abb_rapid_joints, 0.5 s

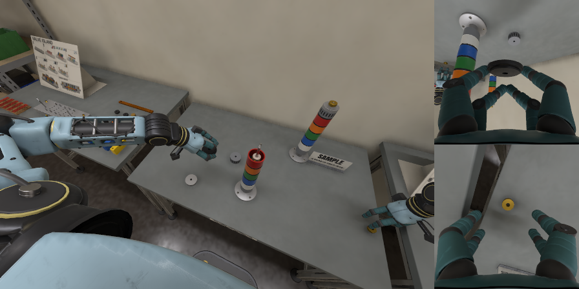R joints 80 52 -119 58 106 -56 -115, 514 -453 74, 1 0 -100, -46 89 -1, 80, tips 19 -48 131, 19 48 131, -19 48 131, -19 -48 131. L joints 53 84 -73 133 56 -35 -66, 454 202 245, 56 -42 -72, 60 80 -1, 49, tips 18 30 131, 19 -35 131, -19 -6 130, -19 6 131. Torso joints 757. Base. Camera 123 31 711, 57 26 -78, 41 -91 0
T_ROB_R: MoveAbsJ [80.3,51.8,-119.1,57.7,105.8,-55.5,-114.6], vmax, fine, tool0;
T_ROB_R: g_MoveTo 80.1;
T_ROB_R: Set_thumb [18.8,-48.0,131.3];
T_ROB_R: Set_index [18.6,48.4,131.0];
T_ROB_R: Set_middle [-18.6,47.7,131.2];
T_ROB_R: Set_ring [-18.6,-47.6,130.9];
T_ROB_L: MoveAbsJ [52.6,83.7,-73.5,133.0,56.4,-35.3,-66.3], vmax, fine, tool0;
T_ROB_L: g_MoveTo 48.7;
T_ROB_L: Set_thumb [18.3,29.9,130.7];
T_ROB_L: Set_index [18.6,-35.0,131.1];
T_ROB_L: Set_middle [-18.6,-6.0,130.3];
T_ROB_L: Set_ring [-18.6,5.9,130.6];
Set_torso [756.6];
Set_base [0.0,0.0,0.0];

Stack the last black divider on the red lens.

T_ROB_R: MoveAbsJ [80.3,51.9,-119.1,57.8,105.8,-55.6,-114.6], vmax, fine, tool0;
T_ROB_R: g_MoveTo 79.9;
T_ROB_R: Set_thumb [18.8,-48.1,131.3];
T_ROB_R: Set_index [18.6,47.8,130.5];
T_ROB_R: Set_middle [-18.6,47.8,131.6];
T_ROB_R: Set_ring [-18.6,-47.4,131.4];
T_ROB_L: MoveAbsJ [64.6,74.8,-66.3,131.6,71.5,-50.8,-70.5], vmax, fine, tool0;
T_ROB_L: g_MoveTo 33.4;
T_ROB_L: Set_thumb [18.3,24.5,129.7];
T_ROB_L: Set_index [18.6,-25.0,130.1];
T_ROB_L: Set_middle [-18.6,1.2,127.1];
T_ROB_L: Set_ring [-18.6,-1.5,127.4];
Set_base [0.0,-0.1,0.0];
